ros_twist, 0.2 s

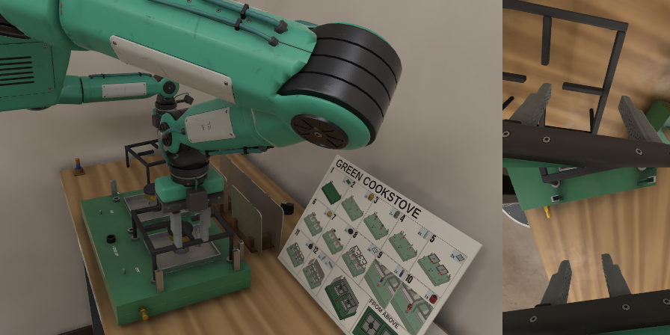R 301 -213 232, 0 0 -100, 100 -4 0, 40. L 503 482 112, 0 0 -100, 11 -99 0, 88. Base. Camera 32 -901 717, 45 79 -42, 87 -48 3

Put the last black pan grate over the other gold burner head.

right_twist: {linear: {x: 0.000, y: 0.000, z: 0.000}, angular: {x: 0.00, y: 0.00, z: 0.00}}
right_gripper: {position: 0.040}
left_twist: {linear: {x: 0.000, y: 0.003, z: -0.045}, angular: {x: 0.00, y: 0.00, z: 0.00}}
left_gripper: {position: 0.088}
cmd_vel: {linear: {x: 0.000, y: 0.000}, angular: {z: 0.00}}
